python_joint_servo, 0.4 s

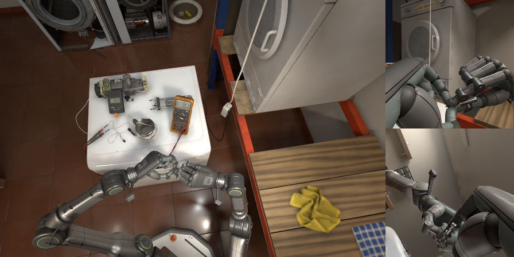R joints 100 -5 69 102 -60 -50, 470 298 109, -10 93 -35, -51 25 82, 0, tips 18 46 147, 19 67 149, 8 52 79, -12 48 71, -25 47 63. L joints 33 137 110 157 -24 26, 474 308 99, 45 -67 -59, -85 -10 -52, 2, tips 22 -41 128, 22 -66 130, 8 -54 74, -12 -51 66, -26 -50 60. Torso joints 81. Camera 372 153 965, 31 22 -93, 59 -81 1
right.servo_j([1.742, -0.087, 1.199, 1.776, -1.047, -0.866])
right.gripper.move(0.000)
right.move_thumb(0.018, 0.046, 0.147)
right.move_index(0.019, 0.067, 0.149)
right.move_middle(0.008, 0.052, 0.079)
right.move_ring(-0.012, 0.048, 0.071)
right.move_little(-0.025, 0.047, 0.063)
left.servo_j([0.569, 2.395, 1.922, 2.743, -0.427, 0.461])
left.gripper.move(0.002)
left.move_thumb(0.022, -0.041, 0.128)
left.move_index(0.022, -0.066, 0.130)
left.move_middle(0.008, -0.054, 0.074)
left.move_ring(-0.012, -0.051, 0.066)
left.move_little(-0.026, -0.050, 0.060)
torso.move(0.081)

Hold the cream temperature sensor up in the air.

right.servo_j([1.742, -0.086, 1.200, 1.776, -1.048, -0.865])
right.move_thumb(0.022, 0.075, 0.134)
right.move_index(0.025, 0.039, 0.135)
right.move_middle(0.008, 0.053, 0.075)
right.move_ring(-0.012, 0.049, 0.068)
right.move_little(-0.025, 0.048, 0.062)
left.servo_j([0.569, 2.393, 1.921, 2.743, -0.428, 0.461])
left.gripper.move(0.003)
left.move_thumb(0.021, -0.040, 0.128)
left.move_index(0.022, -0.067, 0.130)
left.move_ring(-0.012, -0.052, 0.066)
